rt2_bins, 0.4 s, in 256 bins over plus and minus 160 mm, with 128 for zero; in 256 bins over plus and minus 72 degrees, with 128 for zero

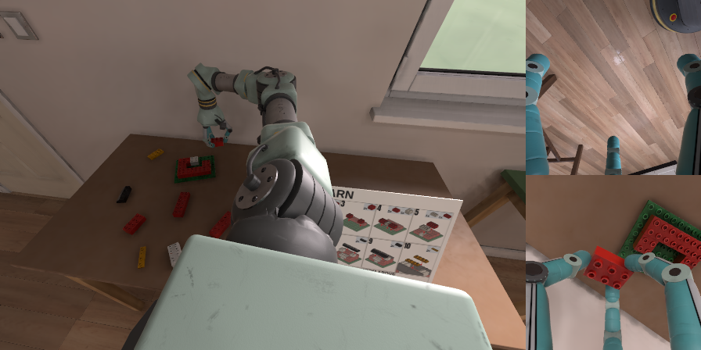R 363 -695 874, 0 0 -100, 94 34 0, 40, tips 0 -36 146, 21 11 146, -22 11 148. L 52 606 1086, 0 0 -100, 0 -100 0, 142, tips 0 82 147, 71 -41 147, -71 -41 147. Base. Head -78 47. Camera 41 -79 1401, 14 -66 -74, -98 -21 0

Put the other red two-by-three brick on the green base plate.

0 128 128 129 128 128 128 209 128 128 128 128 128 128 128 128 128 127 128 128 128 128 128 0 128 128 128 128 128 128 128 128 128 142 121 135 128 128
